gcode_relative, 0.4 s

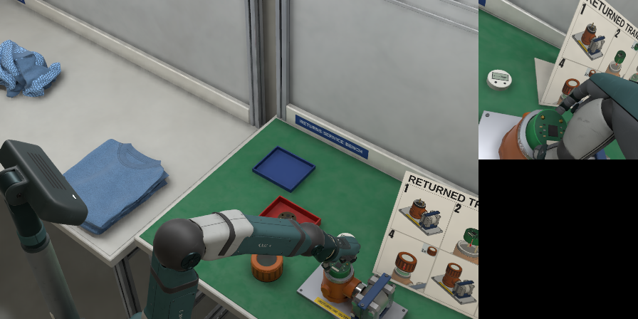R 528 -123 133, 5 10 -99, 90 -44 1, 33, tips 16 14 124, 15 78 126, 6 45 63. Base. Camera -387 -685 1570, 51 49 -71, 66 -75 -5

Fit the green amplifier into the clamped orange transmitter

G91 G1 X0.2 Y-0.1 Z-7.3 A0.0 B0.0 C0.0 S17.8
